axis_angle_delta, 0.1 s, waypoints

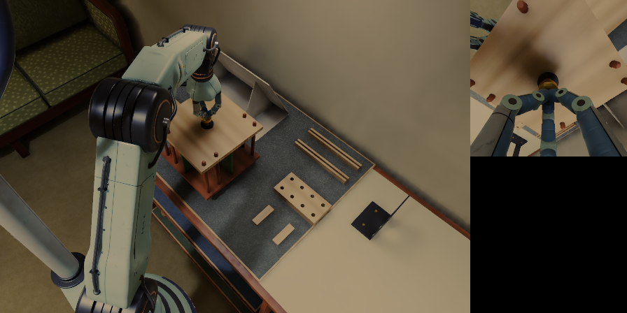R 462 303 1105, 1 0 -100, 96 27 1, 0, tips 0 -6 146, 4 3 147, -5 2 146. Base. Camera 67 -246 1876, 38 41 -83, 73 -68 0

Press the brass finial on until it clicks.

position: -0.3 0.0 1.2; rotation: -0.70 0.72 0.00 0.2; gripper: 3.5; thumb: 0.0 2.2 -1.5; index: -2.9 -1.7 -2.7; middle: 2.9 -1.6 -2.6
base: 0.0 0.0 0.0
